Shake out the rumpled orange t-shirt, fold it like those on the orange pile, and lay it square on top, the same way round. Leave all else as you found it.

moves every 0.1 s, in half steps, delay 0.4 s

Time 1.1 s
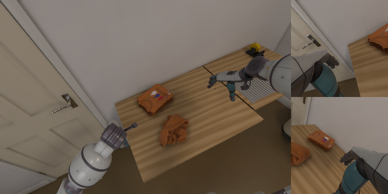C550 R577674387500600500438500579119t521487652i530630654m506630655e609569269 L428690340500600500562500421119t521514652i530370654m506370654e367689252

hold
R500498500
R500496500 L500502500
R500490500e502490499 Le500496496
R500486500e502484499
R502482499e502480499 Le501490491
R501480497e500480500 Le500492489
R500474500e499474498 Le499488487
R498470501e500470500 L500502500e501486487
R500466500e500468500 Le500484485
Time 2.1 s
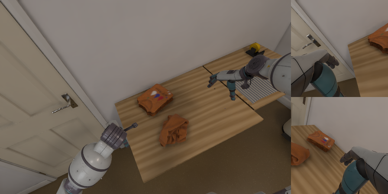C550 R577672388500600500438500579119t521487652i530630654m506630655e609567269 L428690340500600500562500421119t521514652i530370654m506370654e368688251

R500464500e502464499 Le500482485
R500462500e502462499 Le500482483
R500460500e500460500 Le501480482
R500458500e499458498 Le501480482
R500454500e499458498 Le501478482
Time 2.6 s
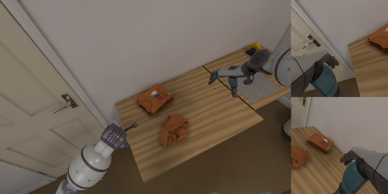C550 R577664387500600500438500579119t521487652i530630654m506630655e609560269 L428691340500600500562500421119t521514652i530370654m506370654e368685248

R500454500e499458498 Le501478482
R500454500e499458498 Le501478482
R500454500e499456498 L500502500e501478482
R500454500e499456498 Le501476482
R500454500e499456498 Le501476482
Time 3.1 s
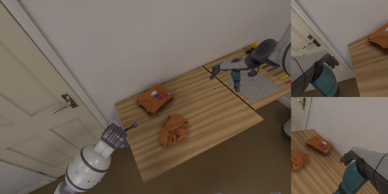C550 R577653387500600500438500579119t521487652i530630654m506630655e609549269 L428691340500600500562500421119t521514652i530370654m506370654e368679244

R500456500e497456499 Le504476483
R500458500e497456499 Le504474483
R500458500501500502500e498456501 Le503472481
R500462500e501456502 Le503470481
R500464500e501456504 Le505468481
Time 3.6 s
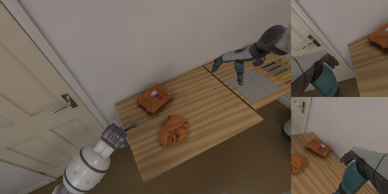C550 R577641387500600500438500579119t521487652i530630654m506630655e609538268 L428691340500600500562500421119t521514652i530370654m506370654e369673239

R500468500e502458506 Le505468481
R501472502e500462504 L500498500e505472485
R500478500e497470503 Le504480488
R498482501e496476501 L500498500e503484490
R498482501e498480501 Le503486492
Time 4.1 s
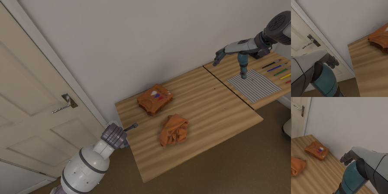C550 R577630387499600500438499579119t521487652i530630654m506630655e609526269 L428691340500600500562500421119t521514652i530370654m506370654e370665235

R500486500499500498500e498484501
Re498490501 L500496500
L500498500
R501500502
hold
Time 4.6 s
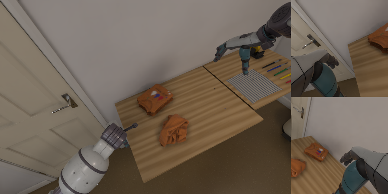C550 R577625387499600500438499579119t521487652i530630654m506630655e608518270 L428691340500600500562500421119t521514652i530370654m506370654e371659232

R500498500
hold
hold
R498500501
R494502502502498499500
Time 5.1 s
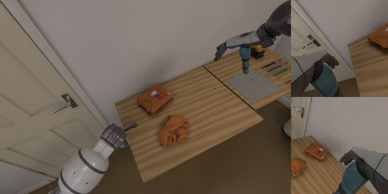C550 R577624388500600500438500579119t521487652i530630654m506630655e608517270 L428691340500600500562500421119t521514652i530370654m506370654e371658231

R487506505504496500500e501502504
R481510507506494500500e501504508
R476514510508492499500e503506512
R470516512510490498500e505508513
R463518515514488499500e508510514
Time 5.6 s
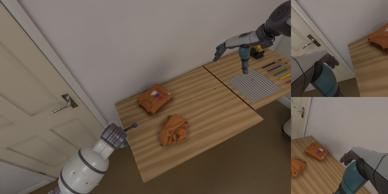C550 R576624388500600501438499578119t521487652i530630654m506630655e608517270 L428691340500600500562500421119t521514652i530370654m506370654e371658231

R458522515516488498500e509514516
R454524514516486498500e510516520
R448526515518486497500e512518523
R446528515521486494500e512520525
R441530515523486493500e513524527
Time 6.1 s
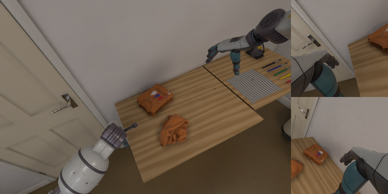C550 R568629391501599510431493572119t521487652i530630654m506630655e609519274 L428691340500600500562500421119t521514652i530370654m506370654e371658231

R439530514523486493500e514528529
R437530510522486491500e517530532
R435532509524486490500
R431532506525488488500e520538539
R431532504525490486500e517544543
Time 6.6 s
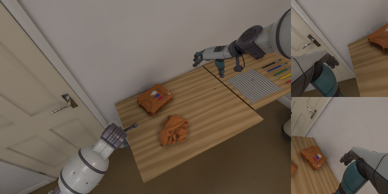C550 R554636396504596528422485561119t521486652i530630654m506630655e611523280 L428691340500600500562500421119t521514652i530370654m506370654e371658232

R429530500522492485500e520550546
R428526497522494485500e524560549
R432522491519496484500e526566550
R438520486515498483500e527574552
R445516481510500483500e527580552
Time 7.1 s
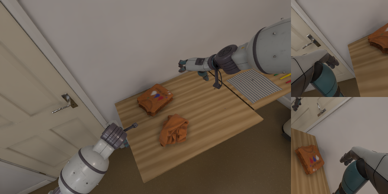C550 R537644399510587548414483549119t521486652i530630654m506630655e614532290 L428691340500600500562500421119t521514652i530370654m506370654e371658232

R455516475508502482500e526586550
R466514468503502480500e527588545
R474510463498502479500e525590540
R483508462495502483500e522590534
R489510461492504486500e522594532
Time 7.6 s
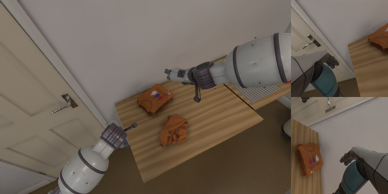C550 R521649396522577559411491545119t521486652i530630654m506630654e619549304 L428690340500600500562500421119t521514652i530370654m506370654e371658232

R492504469491506493500e521592526
R494506474487506501500e519594520
R498504484486510508500e520594513
R503502492486514512500e521594509
R508504499485516517500e520594503
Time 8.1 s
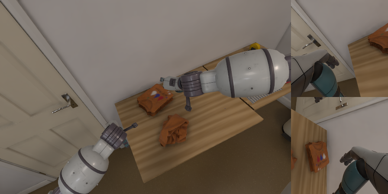C550 R516651386536575556412506548119t521486652i530630654m506630654e625572314 L428690340500600500562500421119t521514652i530370654m506370654e371658232

R513502506487518522500e522584491
R522506506486520523500e523584488
R530500510487522522500e522588480
R539500510487522522500e525582477
R545504510487522520500e521574472
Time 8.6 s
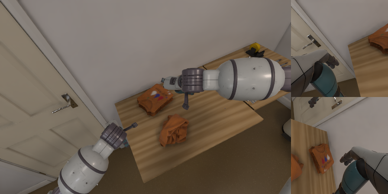C550 R516652382533585542418504556119t521486652i530630654m506630654e631598317 L428690340500600500562500421119t521514652i530370654m506370654e371658231

R556508510486524519500e526572464
R559506508488524518500e527568459
R561504506490524517500e524558458
R564506504489524515500e520552460
R565506502490522513500e522546457
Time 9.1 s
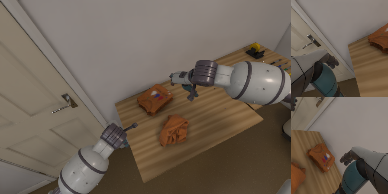C550 R526654384521594525430497572119t521486652i530630654m506630654e637619312 L428691340500600500562500421119t521514652i530370654m506370654e371658232

R565506500491520510500e520542458
R564508498491518510500e516536459
R561508497491518510500e515530462
R559506496492518507500e514526464
R554506496494516507500e512526465
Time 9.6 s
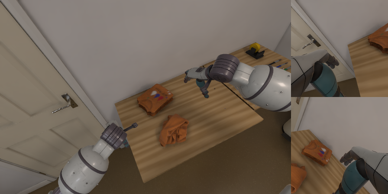C550 R542656385511599512447496585119t521486652i530630654m506630654e643636300 L428690340500600500562500421119t521514652i530370654m506370654e371658231

R548504496494514507500e510518470
R542504496495512504500e509514475
R536504494495510504500e506514478
R528502495497508503500e504508483
R523502497496506501500e506504487
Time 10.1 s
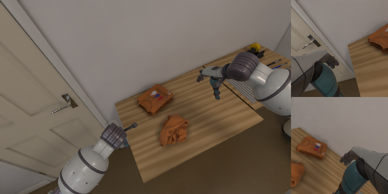C550 R557657384503600504461498592119t521486652i530630654m506630654e647645290 L428690340500600500562500421119t521514652i530370654m506370654e371658231

R514502499e503502492
Re502502495
hold
R500500500500500500500
hold
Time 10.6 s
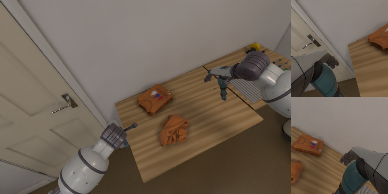C550 R565658382500600500469500595119t521486652i530630654m506630654e649648284 L428690340500600500562500421119t521514652i530370654m506370654e371658232

hold
R499500498
R497500499 L497500499
R496500500 L497500497 B500499500
R494500500 L495500498 B500498499
R493500499 L494500496 B499497499
R493502499 L492500497 B499497498
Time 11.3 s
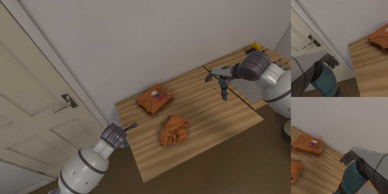C550 R565658382500600500469500595119t521486652i530630654m506630654e649648283 L428690340500600500562500421119t521514652i530370654m506370654e371658231

R490500497 L489500494500498500500 B499496498
R486500497 L487500494 B499496498
R484500498500498500500 L486500493 B499495498
R481500497 L484500493 B499495498
R481500497 L484500491 B499494498
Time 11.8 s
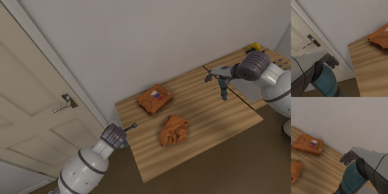C550 R565658382500600500469500595119t521486652i530630654m506630654e650648284 L428691340500600500561500421119t521514652i530370654m506370654e372658231

R481500495 L481500490500498500500 B499494497
R479500496500498500500 L478498489 B499493497
R477500496 L478498489500498500500 B498492496
R474500495500498500500 L478500487 B498491496
R474500495 L477502486500498500500e484494481 B498491496
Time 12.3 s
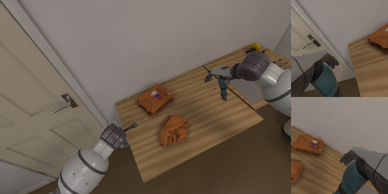C550 R565658382500600500469500595119t521486652i530630654m506630654e653646286 L428691340500600500561500421119t521514652i530370654m506370654e372658230

R472500494500498500500 L473500487 B498491496
R467500494500498500500 L471500486500498500500 B498490496
R465498494e500476515 L470498484 B498490496
R467500494500498500500 L470502484500498500500 B498489495
R467500494 L470500484500498500500 B498489495
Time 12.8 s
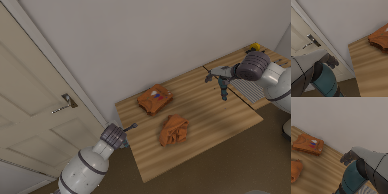C550 R565658382500600500469500595119t521486652i530630654m506630654e657643289 L428690340500600500562500421119t521514652i530370654m506370654e373658229

R465500493501498502500 L467500481 B498488495
R461500494501496502500 L465500482500498500500 B498488495
R460500492 L464500480500496500500e482492471 B497487494
R460500492500498500500 L464500480e482490471 B497487494
R460500490500498500500 L461500479500498500500e483492468 B497486494
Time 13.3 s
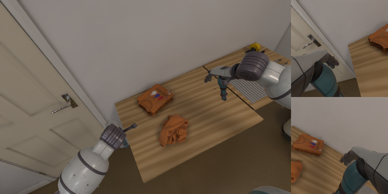C550 R565658382501600500469500595119t521486652i530630654m506630654e663638294 L427691340500600500562500421119t521514652i530370654m506370654e375657227

R458500491498498501500 L461500479500498500500e484494465 B497486494
R454500493498496501500 L460502480500496500500 B497486494
R453500491500496500500 L459500478 B497485493
R453500491 L456502477498498501500 B497485493
R453498491500498500500 L456498477498498501500 B497485493
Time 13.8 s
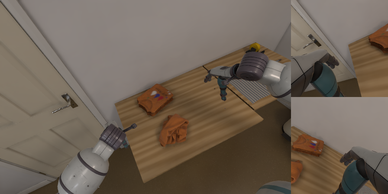C550 R564658382500600500469500595119t521486652i530630654m506630654e670632300 L427690339500600501562500421119t521514652i530370654m506370654e377656225

R452500489500496500500 L456498477500496500500 B497484493
R451500490 L455500475e482488460 B497484493
R451500490500496500500 L456502477500496500500e482486460 B497484493
R451500490 L454500476 B496483493
R448500489501496502500 L453500474500496500500 B496483493
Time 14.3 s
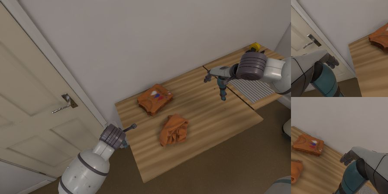C550 R564658382500600500469500595119t521486652i530630654m506630654e676622308 L427690339500600500562500421119t521514652i530370654m506370654e381655222

R448500489 L453500474 B497483493
R448498489498498501500 L451498474500498500500 B497483492
R447500491498496501500 L451500474500496500500 B496483492
R447500491500496500500 L451502474 B496483492
R446498489 L450500473500496500500e487484456 B497482492
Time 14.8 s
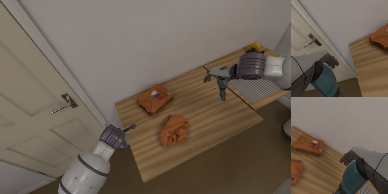C550 R564658382500600500468500595119t521486652i530630654m506630654e681610317 L426691339500600500562500422119t521514652i530370654m506370654e385652218

R445498487500496500500 L450498473e487480456 B497482492
R446502489e458462536 L451500474500496500500e487484456 B496482493
R446502489500496500500 L451502474 B496482493
R445500487 L450498473500496500500 B496482492
R445496487501496502500 L450496473 B496482492
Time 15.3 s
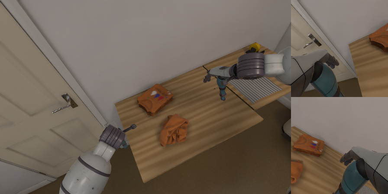C550 R563658382500600500469500595119t521486652i530630654m506630654e684596326 L426691339500600500562500422119t521514652i530370654m506370654e391650214

R445500487 L449502471500496500500 B496482492
R444500488500496500500 L450502473 B497483492
R444500490500496500500 L451500474500496500500 B497483492
R444500490 L448500473e493478460 B496482492
R446500489500498500500 L450500473500496500500 B496482493
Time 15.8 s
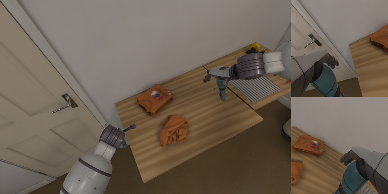C550 R563658382500600500468500595119t521486652i530630654m506630654e685585334 L426690338500600500562500422119t521514652i530370654m506370654e398646211

R448498489500496500500 L452498472 B496482493
R448500489 L453500474500498500500 B497483492
R446500489501496502500e452486526 L451500474500496500500 B497483492
R446500489501496502500 L451500474 B497483492
R449500490500496500500 L453502474500496500500 B496483493
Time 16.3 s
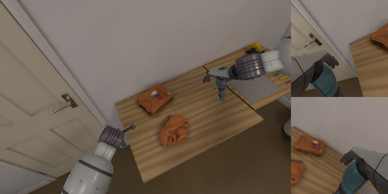C550 R562658382501600500468500595119t521486652i530630654m506630654e683576342 L425691338500600500563500422119t521514652i530370654m506370654e405642207

R451500490 L455500473 B496483493
R450498488500496500500 L455498475500498500500 B496484493
R450500488 L455498475500496500500 B497484493
R451502490500496500500 L456502477 B497484493
R453502491 L456502477500496500500 B497484493
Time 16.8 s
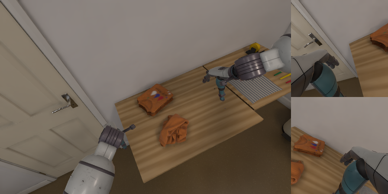C550 R562658382500600500468500595119t521486652i530630654m506630654e682570348 L425691338500600500563500422119t521514652i530370654m506370654e413638204

R456500492501498502500e459496516 L459500478 B497485493
R455498490501498502500e459498516 L459498478 B497485493
R455498490500496500500 L459498478500498500500 B497486494
R455498490 L459498478502496499500e499480477 B497486494
R458500491500498500500 L459500478e500480472 B497486494
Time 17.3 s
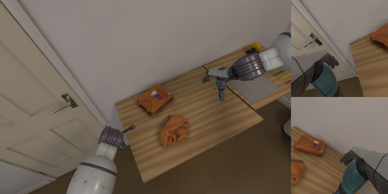C550 R562659382501600500468500595119t521486652i530630654m506630654e680566353 L425691337500600500563500422119t521514652i530370654m506370654e420635202

R460502490500498500500 L464502480500498500500e500484478 B497487494
R462500491 L466500479 B498487494
R462500491501498502500 L467500481500496500500 B498487494
R463500493501496502500 L465500482 B498488495
R465500493 L467500483 B497489495
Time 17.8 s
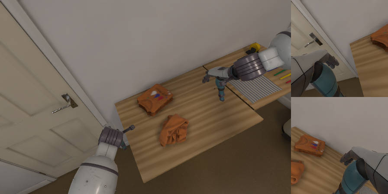C550 R562658381501600500468500595119t521486652i530630654m506630654e680564356 L425690337500600500563500422119t521514652i530370654m506370654e428631201

R465500493500498500500 L469498482500498500500 B497489495
R467500492e470504510 L471500481 B498489495
R469500493500498500500e477510512 L472500483 B498490496
R473500496e479518513 L473502487500498500500 B498491496
R472502494500498500500e485528517 L476502488 B498491496
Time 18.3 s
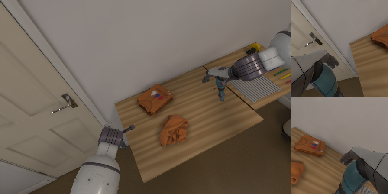C550 R562658381500600500467500595119t521486652i530630654m506630654e679562358 L425690337500600500563500422119t521514652i530370654m506370654e434628201

R474502493500498500500e487542520 L476500488500498500500 B499491496
R474498495500498500500e491544521 L478498487 B499492497
R479500496e495544519 L480502489500498500500 B498493497
R479500496500498500500e492546518 L481500490 B498493497
R481502495e492550518 L483502490 B499494497
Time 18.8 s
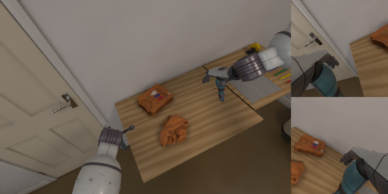C550 R562658381500600500468500595119t521486652i530630654m506630654e680566361 L425691337500600500563500422119t521514652i530370654m506370654e439626201

R481500497e494546517 L484498491 B499494498
R484502498e493544514 L486500493500498500500 B499495498
R486504497e497546514 L488502492 B499496498
R488500498e496546512 L489500494 B499496498
R490502497500498500500e496544510 L490502496 B499497498
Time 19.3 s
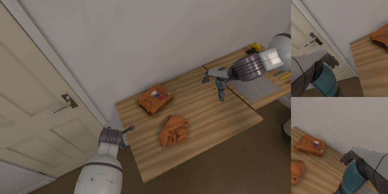C550 R561658381500600500467500594119t521486652i530630654m506630654e683578366 L425690336500600500563500422119t521514652i530370654m506370654e443624201

R493498499e497538508 L492498497 B500497499
R496500500e500532506 L495498498
R496502500e500522504 L496500500
Re497520503 L497502499 B499499499
hold
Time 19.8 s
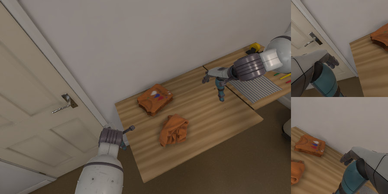C550 R561658381500600500467500595119t521486652i530630654m506630654e685589369 L425691336500600500563500422119t521514652i530370654m506370654e445623201

hold
hold
hold
R498500501
hold
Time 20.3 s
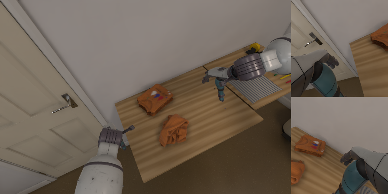C550 R561659381500600500467500595119t521486652i530630654m506630654e686595370 L425691336500600500563500422119t521514652i530370654m506370654e446623201

hold
hold
hold
R503500501
R503500503
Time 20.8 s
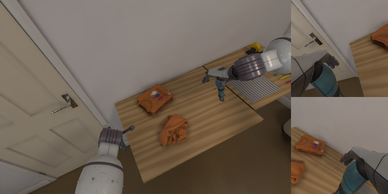C550 R561658381500600500467500594119t521486652i530630654m506630654e686595370 L425691336500600500563500422119t521514652i530370654m506370654e446623201

R508500503
R513500506501500497500e509488496
R516498509e513482495
R519496510e517482493
R523500510501502497500e517484493
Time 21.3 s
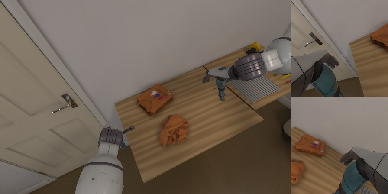C550 R562658381500600500467500594119t521486652i530630654m506630654e686595370 L425691336500600500563500422119t521514652i530370654m506370654e446623201

R527496513503502497500e516478491
R529496514e522476489
R534500514501500497500e525476488
R539494517503502497500e529474486
R542496518503502497500e531476485
